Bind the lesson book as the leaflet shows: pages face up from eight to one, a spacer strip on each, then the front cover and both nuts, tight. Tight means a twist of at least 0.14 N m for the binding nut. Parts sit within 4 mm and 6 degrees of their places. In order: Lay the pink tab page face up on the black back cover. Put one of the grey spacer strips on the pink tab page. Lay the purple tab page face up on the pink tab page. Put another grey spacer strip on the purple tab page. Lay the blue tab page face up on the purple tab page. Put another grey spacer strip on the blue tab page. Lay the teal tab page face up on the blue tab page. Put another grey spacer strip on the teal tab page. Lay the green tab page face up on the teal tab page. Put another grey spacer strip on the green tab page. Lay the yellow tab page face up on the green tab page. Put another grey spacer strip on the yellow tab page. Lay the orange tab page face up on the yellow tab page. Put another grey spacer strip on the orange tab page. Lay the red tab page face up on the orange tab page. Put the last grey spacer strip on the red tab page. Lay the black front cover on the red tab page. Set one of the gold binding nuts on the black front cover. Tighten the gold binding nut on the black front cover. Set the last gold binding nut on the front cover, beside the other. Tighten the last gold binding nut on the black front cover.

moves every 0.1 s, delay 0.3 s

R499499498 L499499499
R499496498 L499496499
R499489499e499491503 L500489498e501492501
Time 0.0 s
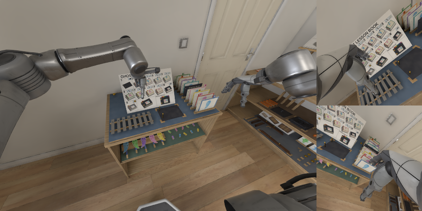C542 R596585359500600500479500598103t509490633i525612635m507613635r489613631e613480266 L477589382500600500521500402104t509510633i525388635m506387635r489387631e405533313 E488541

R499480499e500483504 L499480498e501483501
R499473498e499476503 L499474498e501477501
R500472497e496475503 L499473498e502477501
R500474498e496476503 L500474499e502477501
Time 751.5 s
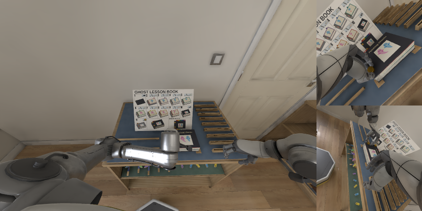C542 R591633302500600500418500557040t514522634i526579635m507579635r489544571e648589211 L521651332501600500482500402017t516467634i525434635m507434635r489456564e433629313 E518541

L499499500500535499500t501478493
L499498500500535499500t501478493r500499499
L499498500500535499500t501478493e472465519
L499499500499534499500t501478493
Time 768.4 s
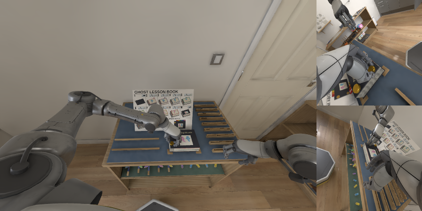C542 R591633302500600500418500557040t514522634i526579635m507579635r489544571e648588210 L520651333501600500406501534015t516465634i525432636m506436634r489454560e412579341 E518541

Lt501470488
Lt501471488m500510496
Lt501471488
Lt501471488
Lt501471488
Lt500471488
Lt500471488
Lt500471488
Lt500471488
Lt500471488
Lt500471488
Lt500471488
L498500498500502500500t500471488
L498500498500503500500t500471488
L498499498500504500500t499471488
L498499497500504500500t499471488
L498499497500504500500t499471488
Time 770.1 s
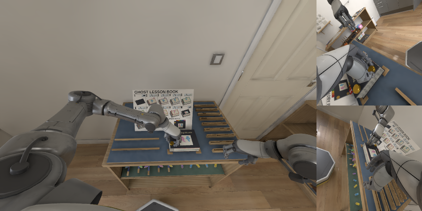C542 R591633302500600500418500557040t514522634i526579635m507579635r489544571e648588210 L520651333502600500406502535015t516465634i525431636m506436635r489454560e412579341 E518541

L499499498500504501500t499471488
L499499498500505501500t499471488
L498499497500505500500t499471488m500509496
Lt499471488
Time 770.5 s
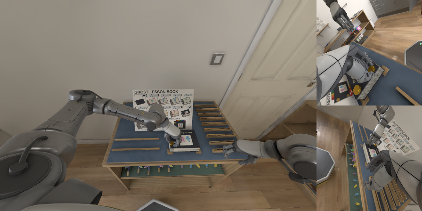C542 R591633302500600500418500557040t514522634i526579635m507579635r489544571e648588210 L520651333502600500408502539015t516466634i525431636m506436635r489454560e413578341 E518541

Lt499471488
Lt499471488
Lt498471488
Lt498471488
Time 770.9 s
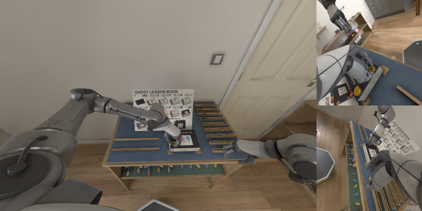C542 R591633302500600500418500557040t514522634i526579635m507579635r489544571e648588210 L520651333502600500410502544015t516466634i525432636m506437635r489454560e414577342 E518541

Lt498471488
Lt498471488
Lt498471488
Lt498471488
Lt498471488
Lt498471488
Lt498471488
Lt497471488i497521492
Lt497471488
Lt497471488
L499499499500500500500t497471488
Lt497471488
Lt497471488
Lt497471488
L499499499500500500500t497471488
Lt497471488
Lt496471488m501508496
Lt496471488
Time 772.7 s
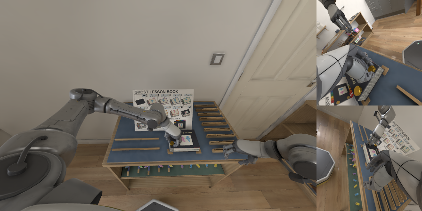C542 R591633302500600500418500557040t514522634i526579635m507579635r489544571e648588210 L520651333502600500410502543015t516466634i525432636m506437635r489454560e414577342 E518541

L499499499500500500500t496471488
Lt496471488
Lt496471488
Lt496471488
Lt497477491i498517494m500506497
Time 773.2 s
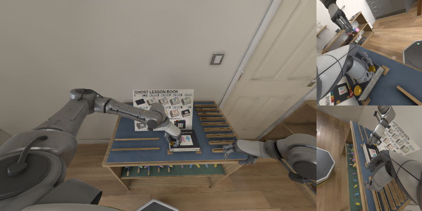C542 R591633302500600500418500557040t514522634i526579635m507579635r489544571e648589210 L520651333502600499409502542015t516466634i525431636m507437634r489454560e414577342 E518541

Lt498491497i499507498m500502499
Lt500501500i499500500m500499500
Li499499500
Lm500499500
Lt500500499i500499500m500499500
Lt500502500i500498500m500497500
Lt499506500i500494500m500492500r500501503
Lt499509500i500492499m500487499r500502506
Lt499509500i500492499m500487500r500503507
Li500496500m500493501r500502507
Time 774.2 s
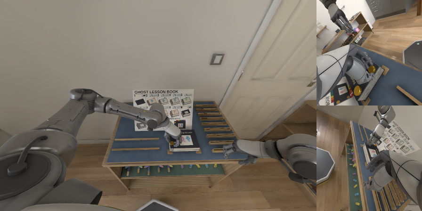C542 R591633302500600500418500557040t514522634i526579635m507579635r489544571e648589210 L520651333502600499410502543023t515469634i525428636m507432635r489454560e414577342 E518541

Lm500498501
Lr500500503
hold
hold
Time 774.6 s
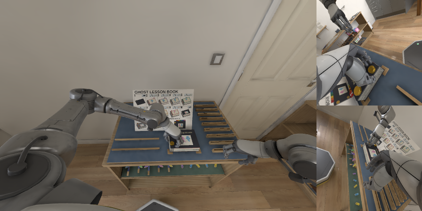C542 R591633302500600500418500557040t514522634i526579635m507579635r489544571e648589211 L520651333502600499410502543043t514479634i525419635m507419635r489457569e414577342 E518541

Rt499496501i500504501m500504500 L499495498500501500500
Rt500498501i500502501m500503500 L498490498501502500500
Rt499495500i500505500m500505500 L497484498501502500500
Rt500500499i500500499m500501500 L495480499
Rt500497500i500503500m500503500 L488479500500503500500
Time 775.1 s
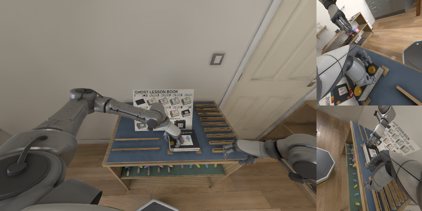C542 R591633302500600500418500557045t514520634i526582636m507581635r489544571e649589211 L520649333502600500410502544044t514479634i525420636m507419635r489457571e414577342 E518541

Rt500499500i500501500m500501500 L478481502500505501500t500502501i500498500m500498500
Rt499495500i500504500m500504500 L468482504499506501500t499505500i500494500m500495500
Rt500499500i500501500m500501500 L461482505499507501500t500501500i500498500m500499500
Rt499496500i500504500m500504500 L458482505500508500500t500503500i500497500m500497500
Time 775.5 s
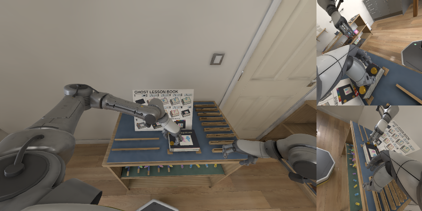C542 R591633302500600500418500557050t513518634i526584636m507584636r489544571e648589211 L517642333502600501412501547044t514479634i525419636m507419635r489457571e412571343 E518541

Rt500499500i500501500m500501500 L456482506500509501500t500501500i500499500m500499500
Rt499496500i500504500m500504500 L455482506499509501500t499505500i500496500m500495500
Rt500499500i500501500m500501500 L455481506499509501500t500501500i500499500m500499500
Rt499496500i500504500m500504500 L457483505499508501500t499503500i500497500m500497500e477479484
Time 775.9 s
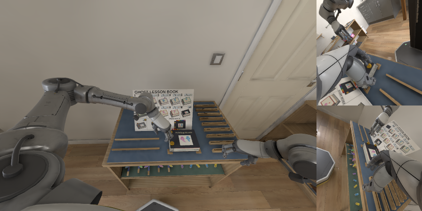C542 R591633302500600500418500557056t513515634i526587636m507587636r489544571e649589210 L504636335501600501416501554050t513482634i525416636m507416635r489457571e401562339 E518541

Rt499494500i500507500m500506500e500501502 L461485505499507501500t500501500i500499500m500499500
Rt498491500i500510500m500509500 L467487505499506501500t499504500i500495500m500495500e485485488
Rt498490500i500510500m500510500 L473490503499505501500t499507500i500493500m500493500
Rt498489500i500510500m500511500 L481489503500504501500t498510500i500490500m500490500
